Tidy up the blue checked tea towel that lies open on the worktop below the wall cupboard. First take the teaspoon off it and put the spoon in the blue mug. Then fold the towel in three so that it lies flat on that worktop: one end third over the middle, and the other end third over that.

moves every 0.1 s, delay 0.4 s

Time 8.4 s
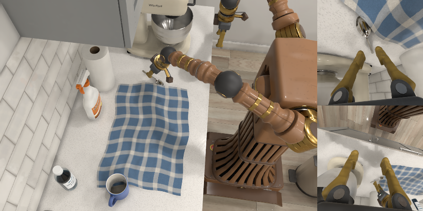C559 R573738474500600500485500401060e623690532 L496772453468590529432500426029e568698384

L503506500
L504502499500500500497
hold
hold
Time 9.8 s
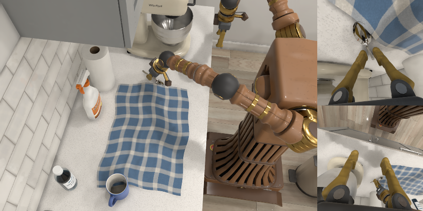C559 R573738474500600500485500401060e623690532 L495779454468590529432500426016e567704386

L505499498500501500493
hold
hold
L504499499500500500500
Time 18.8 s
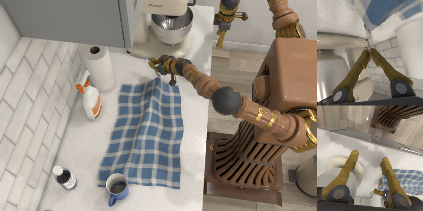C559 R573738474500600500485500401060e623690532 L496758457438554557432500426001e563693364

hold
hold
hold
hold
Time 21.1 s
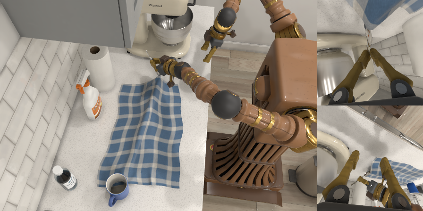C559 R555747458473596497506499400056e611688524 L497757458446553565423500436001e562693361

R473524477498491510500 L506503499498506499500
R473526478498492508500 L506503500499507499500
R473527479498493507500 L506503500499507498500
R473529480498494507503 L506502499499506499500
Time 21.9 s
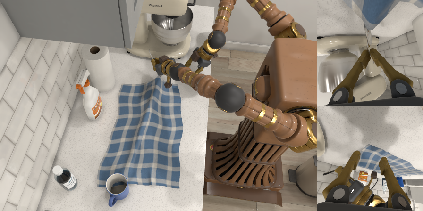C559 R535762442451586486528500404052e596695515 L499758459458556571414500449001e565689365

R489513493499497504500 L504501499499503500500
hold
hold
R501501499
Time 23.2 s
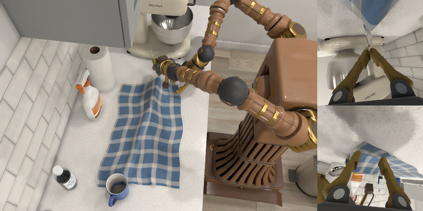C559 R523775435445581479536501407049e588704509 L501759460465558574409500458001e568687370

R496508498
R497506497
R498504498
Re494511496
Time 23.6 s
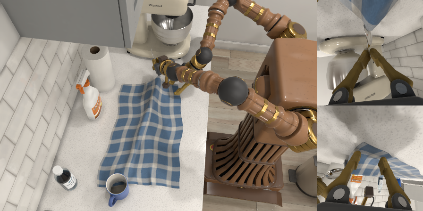C559 R521777434445581479536501407049e586705508 L501759460465558574409500457001e568687370

hold
hold
hold
hold
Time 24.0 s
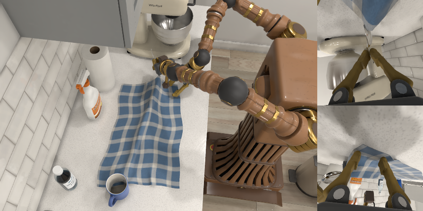C559 R519779433444580479536501407049e585706506 L501758460465558574409500457001e568687369

R502502500500500499494
hold
hold
hold
R502502500500500500495
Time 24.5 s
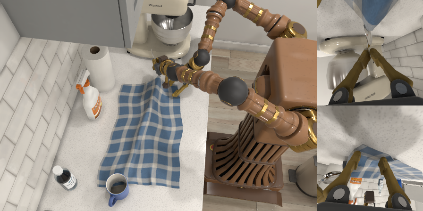C559 R519779433444580479537501407049e585707507 L501759460465558574409500457001e567687369

hold
R503502500500500500495
hold
hold
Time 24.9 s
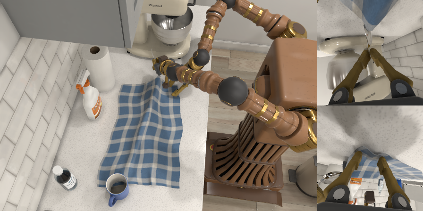C559 R519779433445581479537500407043e585707507 L501759460465558574409500457001e567687369

hold
hold
hold
hold
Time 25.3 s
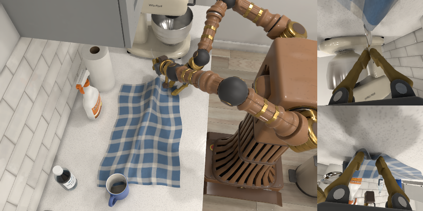C559 R519779433445580478537500407033e585707507 L501759460465558574409500457001e567687369

hold
hold
hold
hold
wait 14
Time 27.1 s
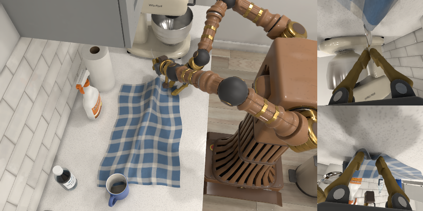C559 R519779433445580478537500407033e585707507 L501759460465558574409500457001e567687369

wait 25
R503502500500500500495
hold
hold
hold
hold
hold
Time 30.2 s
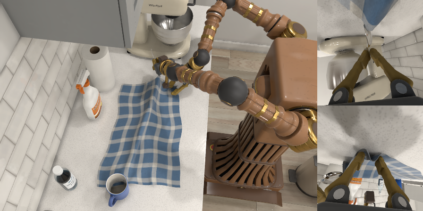C559 R519779433444580478537500407028e585707507 L501759460465558574409500457001e567687369

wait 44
R502502500501500499495
hold
hold
hold
hold
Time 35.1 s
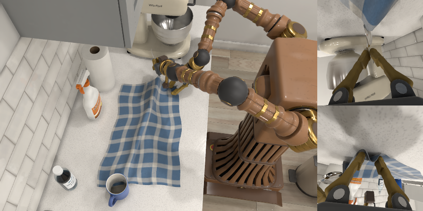C559 R519779433444580478537500407028e585708507 L501758460465558574409500457001e567687369

hold
hold
hold
hold
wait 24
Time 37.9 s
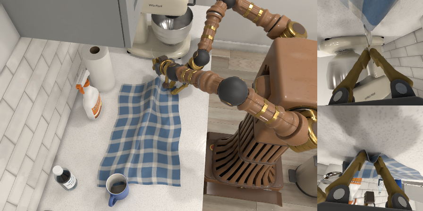C559 R519779433445581479537501407023e585707507 L501758460465558574409500457001e567687369

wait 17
R503502500500500500495
hold
hold
hold
hold
R502501500
hold
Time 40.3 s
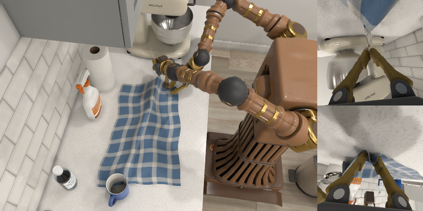C559 R519779433445580479537501407018e585707507 L501759460465558574409500457001e567687369

hold
hold
hold
hold
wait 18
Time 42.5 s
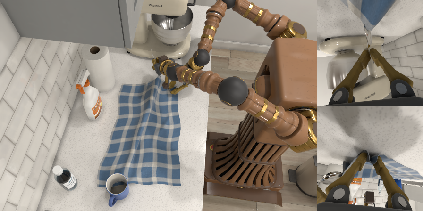C559 R519779433445580479537501407018e585707507 L501759460465558574409500457001e567687369

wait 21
R503501500500500500494
hold
hold
hold
hold
hold
hold
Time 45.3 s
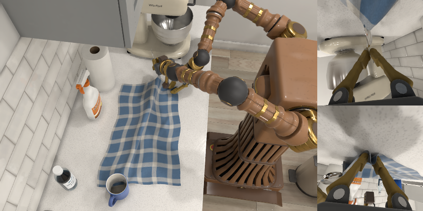C559 R519779433445580478537500407012e585707507 L500759460465558574409500457001e567687369

hold
hold
hold
hold
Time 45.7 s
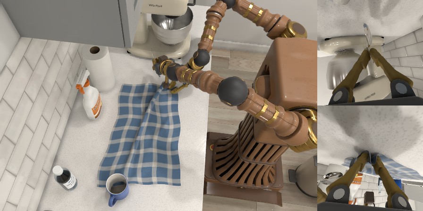C559 R519780433445580478537500407012e585707507 L501758460465558574410500457001e567687369

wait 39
R502501500500500500497
hold
hold
hold
hold
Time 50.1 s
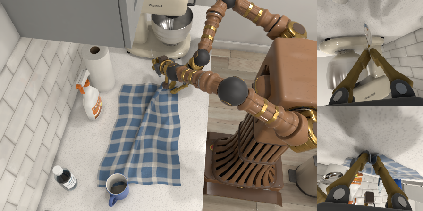C559 R519779433445580478537500407012e585707507 L501759460465558574409500457001e567687369

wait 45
R502500499500500499497
hold
R502500499
hold
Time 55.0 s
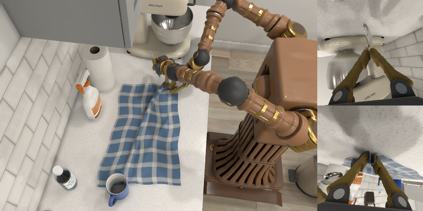C559 R519780433444580478537500407008e585708507 L501759460465558574409500457001e567687369

hold
hold
hold
hold
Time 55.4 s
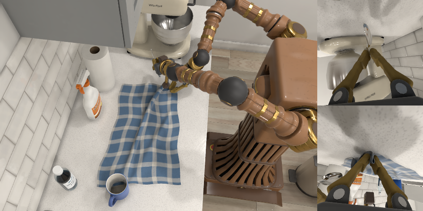C559 R519780433445581478537500407002e585707507 L500759460465558574409500457001e567687369

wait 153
L501498494501499500500
L500495491502498501500
L498492486503497501500
L496490482503497501500
L494488477504496501500
L493486474504495502500
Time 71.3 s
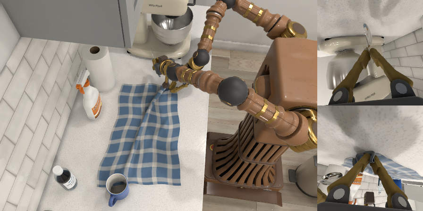C559 R519780433445581478537500407002e585707507 L500758459465558574410500457001e567687369

L492484470505494502500
L491482468505494503500
L489480463506493503500
L487480459506493504500
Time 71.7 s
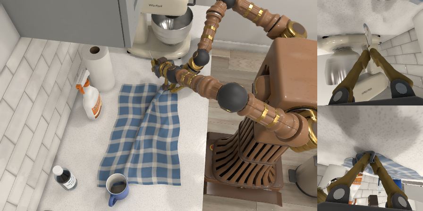C559 R519780433445581478537500407002e585707507 L499755455462555575411500455001e566686362

L486481456506492504500
L486483454505492504500
L486484453505491504500e499514470
L485486452505491504500
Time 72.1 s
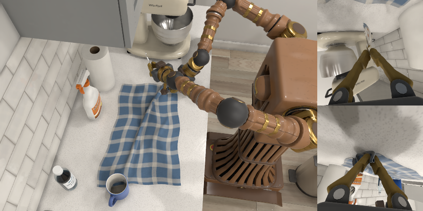C559 R519780433445581478537500407002e585707507 L495749445455549575414500449001e564687348

L486488451505491504500
L486489451504492504500
L487491450504492504500
L488492450504491504500
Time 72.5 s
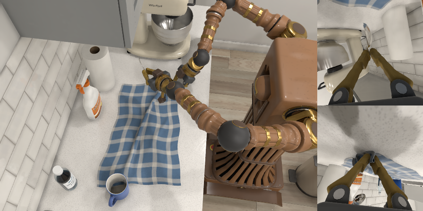C559 R519780433445581478537500407002e585707507 L489742430446542573419499441001e564692331

L488494449504491504500
L488493448504491504500
L488494447505492504500
L488494446505492504500
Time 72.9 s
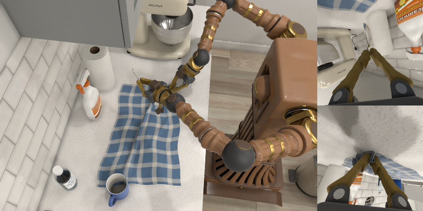C559 R519780433445581478537500407002e585707507 L484738414438536569425499433001e567697317

L488496445504491504500
L488494444504491504500
L489494445504492504500
L489492445503493504500
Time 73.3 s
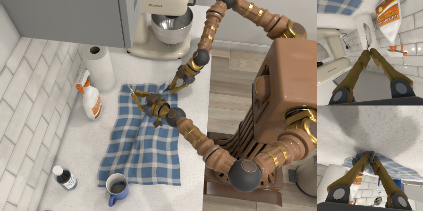C559 R519780433445581478537500407002e585707507 L479735397429530564432499426001e571704305

L490492446503493504500
L491491446503493504500
L491491446503493504500
L491492446502493504500
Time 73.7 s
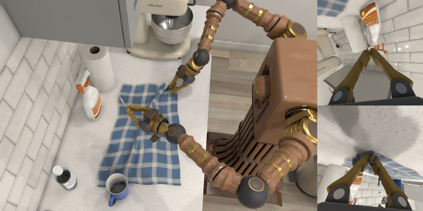C559 R519780433445581478537500407002e585707507 L474734379422523559440500420001e576710295

L491493446502493504500
L491495446502493504500
L492498446502494504500
L492502447502494504500
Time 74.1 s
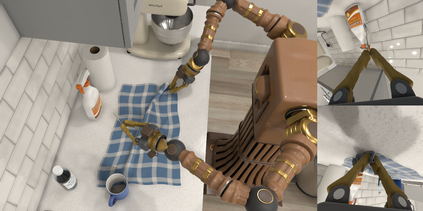C559 R519780433445581478537500407002e585707507 L470731361417518553446500416001e582713289

L493505451502494504500
L495507455502494504500
L496509461502495503500
L496509466502496503500
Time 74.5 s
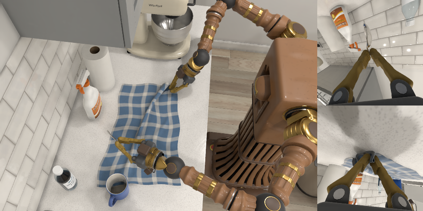C559 R519780433445581478537500407002e585707507 L467730343413513547452500412001e587715284

L497510471
L498511476501498502500
L499509482
L500508486
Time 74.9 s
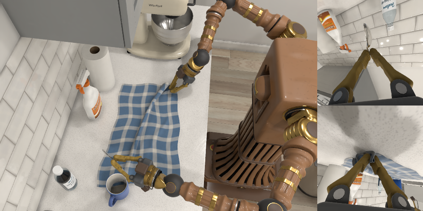C559 R519780433445581478537500407002e585707507 L464732328410508542458500409001e590720282

hold
L502502496
L502501499500500500500
hold
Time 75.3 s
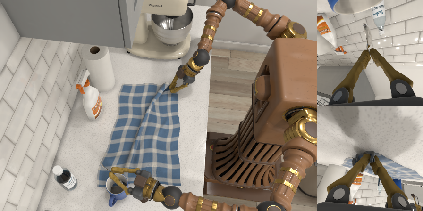C559 R519780433445581478537500407002e585707507 L463735319408505540460500408001e591723281

hold
hold
hold
hold
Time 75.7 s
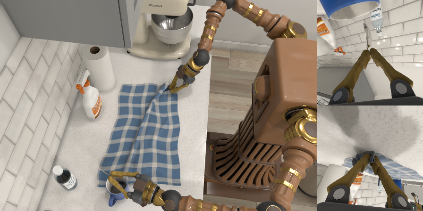C559 R519780433445581478537500407002e585707507 L462736317408505540460500408001e591723281

hold
L502499501
hold
hold
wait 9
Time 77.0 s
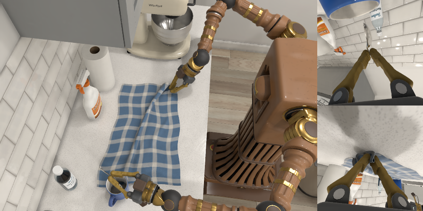C559 R519780433445581478537500407002e585707507 L462736317408505540460500408001e590723281

L502503500
L501507501
L501512501
L502515501
L502517501
L503518502
L502519503
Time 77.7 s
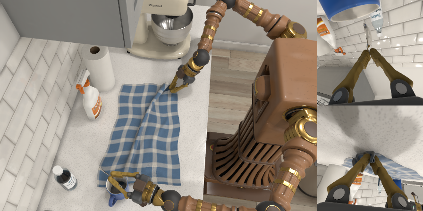C559 R519780433445581478537500407002e585707507 L462737317408505540460500408001e590724281

L502520503
L503520503
L503519502
L503516501
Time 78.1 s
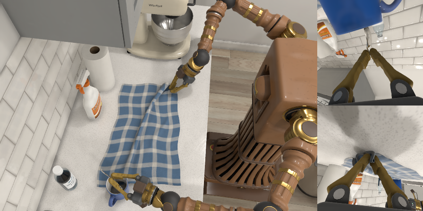C559 R519780433445581478537500407002e585707507 L462743317408505540460500408001e590727281

L503513501
hold
L503504502
hold
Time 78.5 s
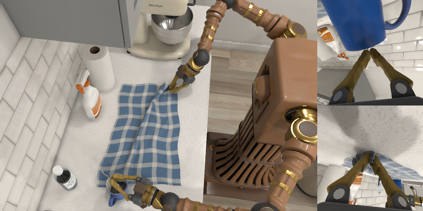C559 R519780433445581478537500407002e585707507 L462749318408505540460500408001e589731282

hold
hold
hold
L503501501501500500514
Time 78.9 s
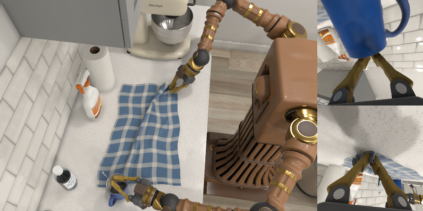C559 R519780433445581478537500407002e585707507 L462752318408505540460500408001e589733282

L503500501501500500506
hold
L503500502500500500500
L503501502500500500508
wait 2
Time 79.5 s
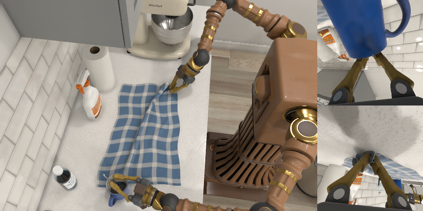C559 R519780433445581478537500407002e585707507 L462752318408505540460500408012e589733282

hold
L503501501500500500504
hold
hold
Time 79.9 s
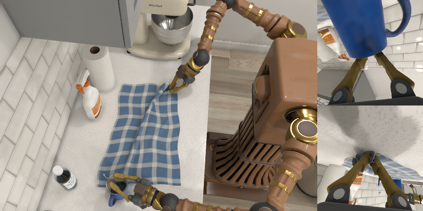C559 R519780433445581478537500407002e585707507 L462752318409505540460500408020e589733282

hold
hold
hold
L504500501
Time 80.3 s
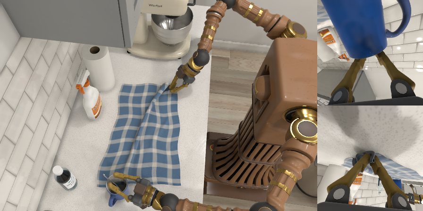C559 R519780433445581478537500407002e585707507 L462752318409505540460500408024e589733282

hold
hold
hold
hold
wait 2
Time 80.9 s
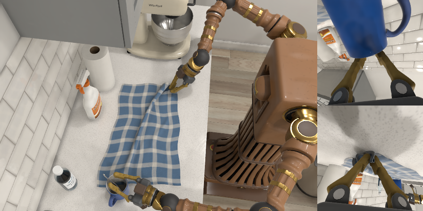C559 R519780433445581478537500407002e585707507 L462752318409505540460500408024e589733282

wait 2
R504500499501501500500
R506499498501501499500
R510498496501501498500
R513497494501501497500
R516497492502501496500
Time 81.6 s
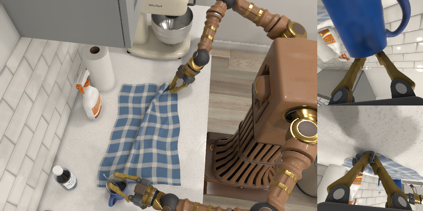C559 R519780433445581478537500407002e585707507 L462752318409505540460500408024e589733282

R518496491502502496500
R519497490502502495500
R520497491502502495500
R520498491502502495500
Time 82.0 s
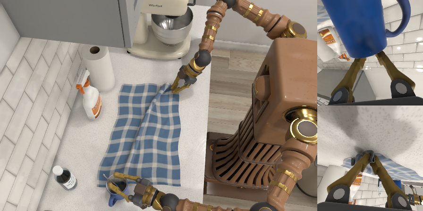C559 R521779432447582480536500407002e585706506 L462752318409505540460500408024e589733282

R520498492502502494500
R520499492502502494500
R520499492502503494500
R520500492502503494500e493505489
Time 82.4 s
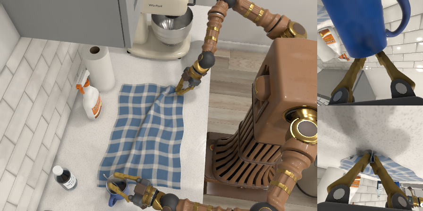C559 R527778429451585483534500406002e584704503 L462752318409505540460500408024e589733282

R520500492502503494500
R519501494502503494500
R518501495502503494500
R515501496
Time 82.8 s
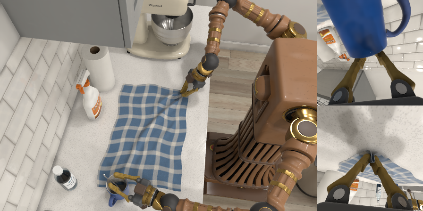C559 R533778426456589486531500405002e583701500 L462752318409505540460500408024e589733282

R512500497501502497500
R508500498501501498500
hold
hold
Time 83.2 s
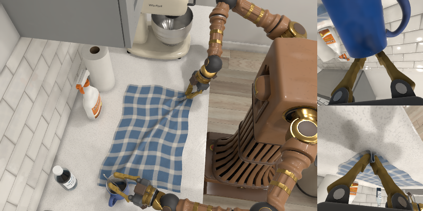C559 R538778424461592489528500404002e582700497 L462752318409505540460500408024e589733282

hold
hold
hold
hold
